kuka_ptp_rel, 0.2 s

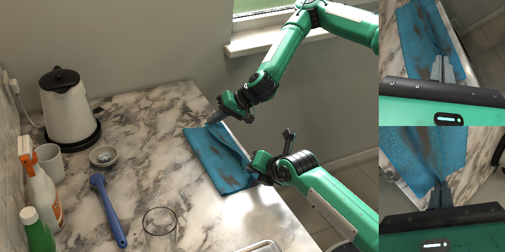R joints 50 84 -73 119 -154 60 -24, 544 -526 941, 63 -34 -70, 74 0 67, 3. L joints 68 1 -88 85 -112 42 -48, 529 -280 943, 10 -73 -67, -72 42 -56, 3. Torso joints 683. Camera 964 336 1697, -28 -72 -63, -93 37 0

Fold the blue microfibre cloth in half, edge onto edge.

R: PTP_REL {A1 0.51, A2 -0.37, A3 0.42, A4 -0.49, A5 1.03, A6 0.28, A7 -1.02}
R: GRIP(28.5)
L: PTP_REL {A1 0.20, A2 -0.41, A3 0.16, A4 -0.92, A5 0.39, A6 -0.21, A7 -0.74}
L: GRIP(27.7)
